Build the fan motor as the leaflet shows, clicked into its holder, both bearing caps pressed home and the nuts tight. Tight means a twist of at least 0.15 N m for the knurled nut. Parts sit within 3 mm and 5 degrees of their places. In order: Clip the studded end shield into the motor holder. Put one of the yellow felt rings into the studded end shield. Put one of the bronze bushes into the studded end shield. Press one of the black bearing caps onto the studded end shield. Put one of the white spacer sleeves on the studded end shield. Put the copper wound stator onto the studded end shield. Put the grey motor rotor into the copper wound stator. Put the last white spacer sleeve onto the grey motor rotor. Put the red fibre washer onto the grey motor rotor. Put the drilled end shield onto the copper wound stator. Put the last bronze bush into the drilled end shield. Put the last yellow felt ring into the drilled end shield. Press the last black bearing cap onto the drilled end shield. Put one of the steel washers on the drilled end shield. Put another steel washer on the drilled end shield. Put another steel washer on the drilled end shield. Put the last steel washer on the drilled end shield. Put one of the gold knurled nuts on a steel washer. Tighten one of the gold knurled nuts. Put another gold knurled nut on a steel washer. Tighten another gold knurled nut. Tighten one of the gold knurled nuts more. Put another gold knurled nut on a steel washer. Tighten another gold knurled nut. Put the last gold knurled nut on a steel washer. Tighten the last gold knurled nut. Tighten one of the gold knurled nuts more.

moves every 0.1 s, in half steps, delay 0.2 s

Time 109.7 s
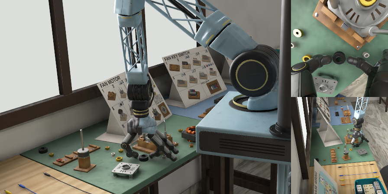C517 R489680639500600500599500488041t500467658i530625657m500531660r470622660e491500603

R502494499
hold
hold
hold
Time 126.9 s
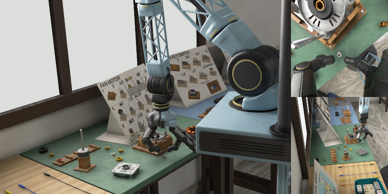C517 R510678639500600500600500498024t500475658i530625657m500523660r470624657e509494620

R500504500
hold
hold
hold
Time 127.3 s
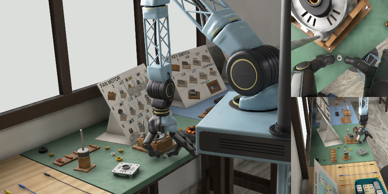C517 R509680639500600500600500498024t500475658i530625657m500523660r470624657e514496627

hold
Rt500502500m500498500
Rt500505500m500495500
hold
Rt500504500m500495500
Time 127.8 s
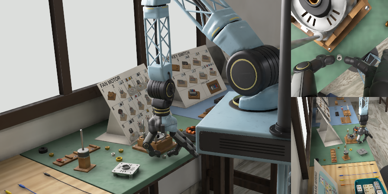C517 R509680639500600500600500497020t500477658i530625657m500521660r470624657e514495627

Rt500503500m500495500
Rt500503500m500495500
Rt500504500m500495500
Rt500504500m500495500
